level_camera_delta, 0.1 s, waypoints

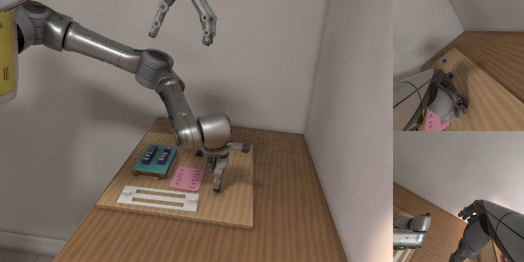R -24 110 930, 0 100 0, 96 0 -27, 104, tips 9 -10 133, 25 112 135, 7 113 135, -11 113 131. L 109 548 1119, -1 100 0, -16 0 -99, 6, tips 16 -35 134, 17 -66 135, 7 -48 72, -11 -44 63. Base. Camera 1431, 3 33 94, 100 -9 0

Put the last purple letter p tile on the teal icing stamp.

R500500500500500500500 L499486502500500500494t501489496i502511497m500500498r500500500 B500500500
